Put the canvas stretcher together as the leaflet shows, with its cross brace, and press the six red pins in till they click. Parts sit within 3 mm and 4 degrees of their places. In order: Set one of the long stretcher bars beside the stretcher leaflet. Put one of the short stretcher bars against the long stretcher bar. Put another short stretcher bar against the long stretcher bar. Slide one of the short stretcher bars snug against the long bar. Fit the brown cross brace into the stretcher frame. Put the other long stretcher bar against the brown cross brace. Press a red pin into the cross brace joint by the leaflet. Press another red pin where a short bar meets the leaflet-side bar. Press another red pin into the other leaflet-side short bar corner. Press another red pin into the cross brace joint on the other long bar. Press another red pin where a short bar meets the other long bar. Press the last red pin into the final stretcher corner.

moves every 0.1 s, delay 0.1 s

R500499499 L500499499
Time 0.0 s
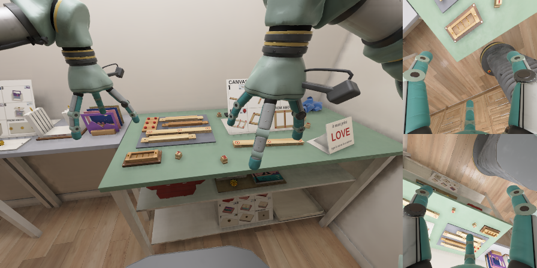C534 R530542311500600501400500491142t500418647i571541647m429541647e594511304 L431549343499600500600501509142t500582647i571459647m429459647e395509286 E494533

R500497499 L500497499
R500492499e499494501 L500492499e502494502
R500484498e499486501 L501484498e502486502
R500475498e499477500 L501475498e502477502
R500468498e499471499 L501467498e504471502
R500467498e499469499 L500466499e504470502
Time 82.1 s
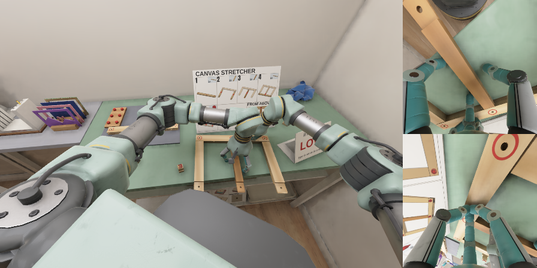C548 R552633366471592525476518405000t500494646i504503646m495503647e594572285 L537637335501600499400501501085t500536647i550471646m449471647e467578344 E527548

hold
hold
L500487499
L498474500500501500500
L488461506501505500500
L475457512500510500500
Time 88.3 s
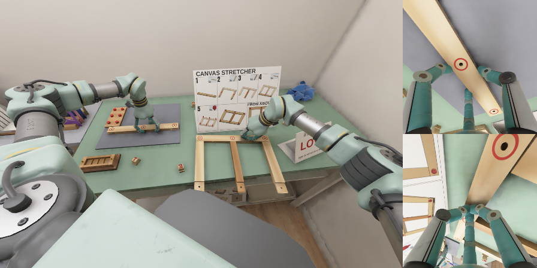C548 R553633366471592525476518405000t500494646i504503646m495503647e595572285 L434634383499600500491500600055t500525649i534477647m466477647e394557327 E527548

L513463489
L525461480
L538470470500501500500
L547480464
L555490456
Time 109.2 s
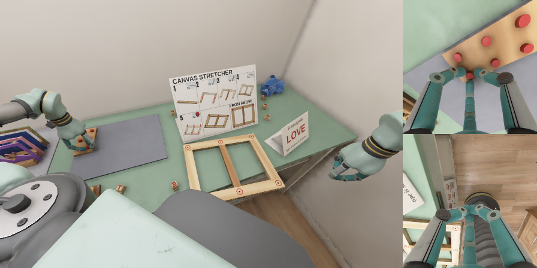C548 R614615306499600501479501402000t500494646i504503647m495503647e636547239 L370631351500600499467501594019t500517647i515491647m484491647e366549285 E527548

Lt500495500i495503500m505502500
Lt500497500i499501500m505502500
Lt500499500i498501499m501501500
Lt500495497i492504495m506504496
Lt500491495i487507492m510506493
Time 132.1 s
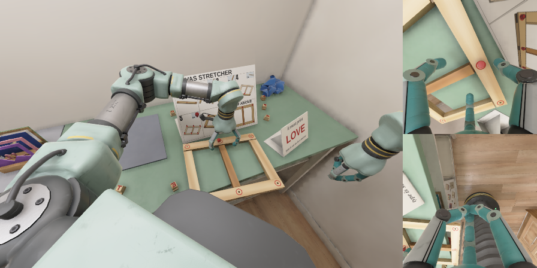C548 R614615306499600501479501402000t500494646i504503647m495503647e636548239 L522627353499600499479500598099t500557647i550471647m450471647e453555349 E527548

L500508499
hold
hold
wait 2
L499501500
L498504500
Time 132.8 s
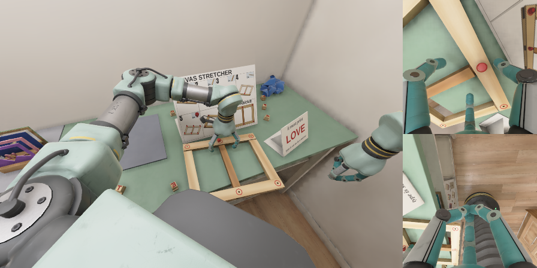C548 R614615306499600501479501402000t500494646i504503647m495503647e635548239 L523630353499600499481501598099t500557647i550471647m450471647e453558349 E527548

L498506500
L498508500
L498508500
L498508500
L499507500
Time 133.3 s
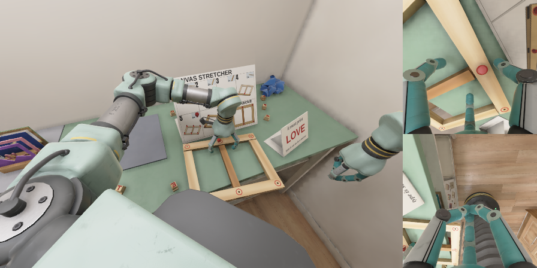C548 R614615306499600501479501402000t500494646i504503647m495503647e635548239 L522632354499600499480501598099t500557647i550471647m450471647e453559349 E527548

L499506499
L499506499
L499505498
L499503498
L500501496
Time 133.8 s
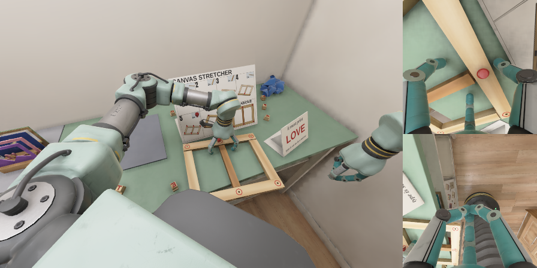C548 R614615306499600501479501402000t500494646i504503647m495503647e635548239 L522635354499600499480501598099t500557647i550471647m450471647e453561349 E527548

L500500494
L500499492
L500499492
hold
hold
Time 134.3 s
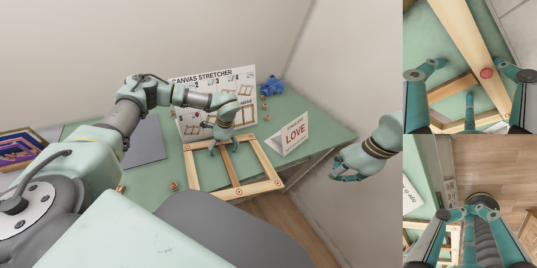C548 R614615306499600501479501402000t500494646i504503647m495503647e635548239 L523636352499600499480501598099t500558647i550471647m450471647e453562349 E527548

L499498501
L498497503
L498495503
L498493502
L499492501
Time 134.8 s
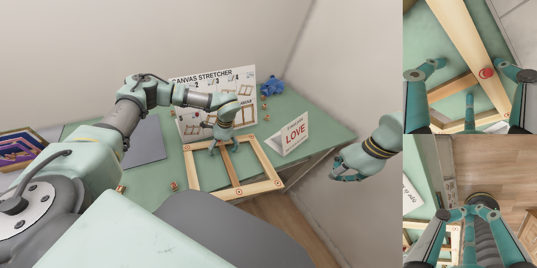C548 R614615306499600501479501402000t500494646i504503647m495503647e635548239 L522635352499600499481501598099t500558647i550471647m450471647e453561349 E527548

L499492501
L499491501
L499491501
L499491501
L499491501
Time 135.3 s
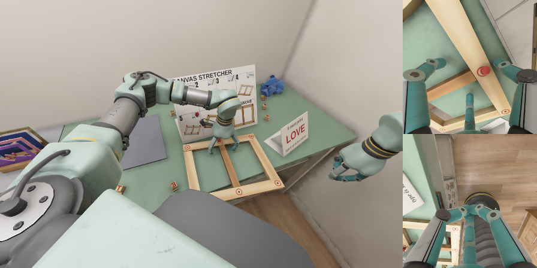C548 R614615306499600501479501402000t500494646i504503647m495503647e635548239 L522633353499600499480501598099t500558647i550471647m450471647e453560349 E527548

L499491501
L499491501
L499492501
L499492501
L499492502
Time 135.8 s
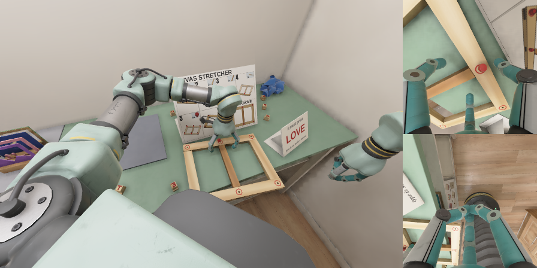C548 R614615306499600501479501402000t500494646i504503647m495503647e635548239 L522630353499600499480501598099t500558647i550471647m450471647e453558349 E527548

hold
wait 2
L499498499
hold
hold
L497502497
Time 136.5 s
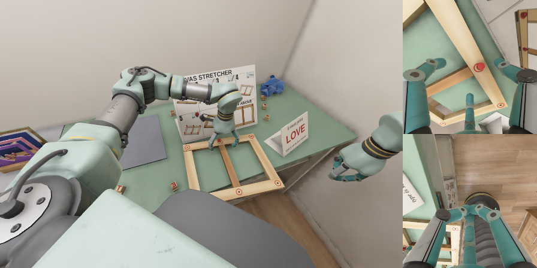C548 R614615306499600501479501402000t500494646i504503647m495503647e635548239 L522628354499600499480501598099t500558647i550471647m450471647e453557349 E527548

L495508494
L494514493500501500500
L496519493
L498519495
L499516496
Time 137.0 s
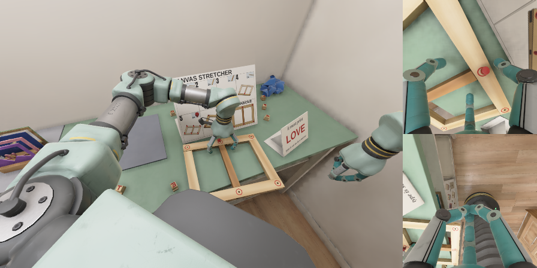C548 R614615306499600501479501402000t500494646i504503647m495503647e636548239 L521632352499600499481501598099t500558647i550471647m450471647e452559349 E527548

L499510496
L499505495
L499501494
L500499494
L500498495
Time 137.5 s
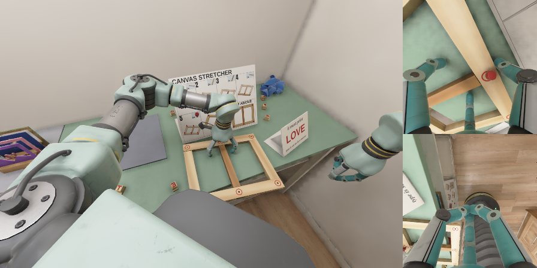C548 R614615306499600501479501402000t500494646i504503647m495503647e635548239 L521636351499600499481501598099t500558647i550471647m450471647e452562349 E527548

L500498496
hold
hold
L499498500
L498498502
L498492504t500498500
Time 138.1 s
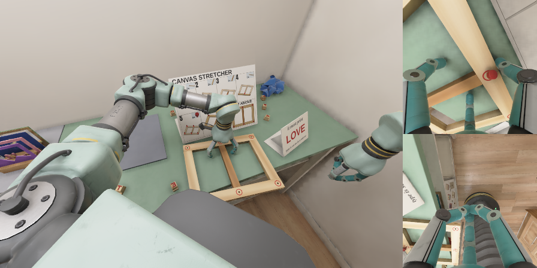C548 R614615306499600501479501402000t500494646i504503647m495503647e636548238 L521636350499600499481501598100t500559647i550471647m450471647e452562348 E527548

L498484504
L498476505
L499474506
L499478505
L499486503t500501500
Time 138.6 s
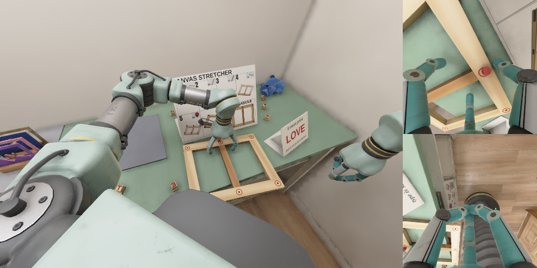C548 R614615306499600501479501402000t500494646i504503647m495503647e635548239 L521631352499600499481501598099t500557647i550471647m450471647e451558349 E527548

hold
hold
hold
R497499500 L499499500500499500500t500499500i499500500
R489500504501499501500 L499499502500494500500t500491500i492504500m508504500
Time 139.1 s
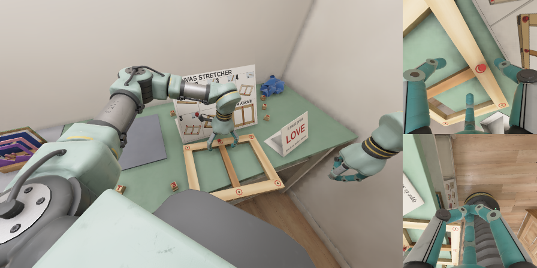C548 R614615306499600501479501402000t500494646i504503647m495503647e635548239 L521627353499600499481501598099t500558647i550471647m450471647e451556349 E527548

R477503510502498503500 L498498504500488500500t500488500i490506500m510506500
R460506520503497505500 L497498508500478500500i490506500m510506500
R446508530504496507500 L496497511500470500500t500494500i490506500m510506500
R437508539505494508500 L495497513500464500500t500490500i490506500m510506500
R434507544505494509500 L496497514500462499500t500489500i489506500m511506500
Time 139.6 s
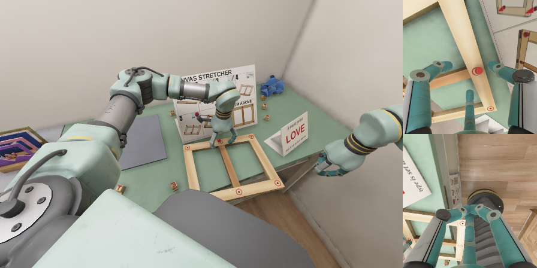C548 R602618312493600504482503402000t500494646i504503647m495503647e633550244 L520627356499600499459501591073t500546647i538478647m462478647e451557349 E527548

R434504549506494509500 L496498513500462500500t500488500i489506500m511506500
R437501552506494509500 L496498511500465500500t500487500i490506500m510506500
R439498557506494509500 L496498509500472500500t500495499i494503498m506504498
R443497561507494509500 L497498506501479500500t500485495i482511492m518511492
R449497564507493509500 L498498504t500496499i495503499m505503499
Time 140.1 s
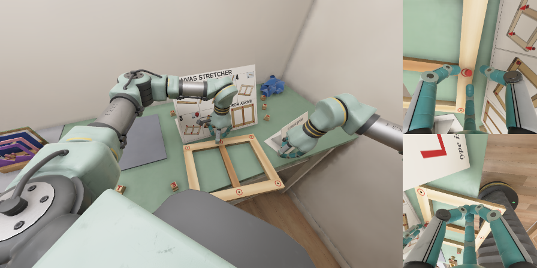C548 R577619333481598510490508401000t500494646i504503647m495503647e622556263 L519627361500600499422501563041t500530646i524486646m476486646e450560349 E527548

R455499567508494509500 Lt500486496i485509494m515509494
R464502565507494508500 L499499500500498500500t500504503i507496504m493496504
R471508561507495508500
R478520549506496506500
R483531536
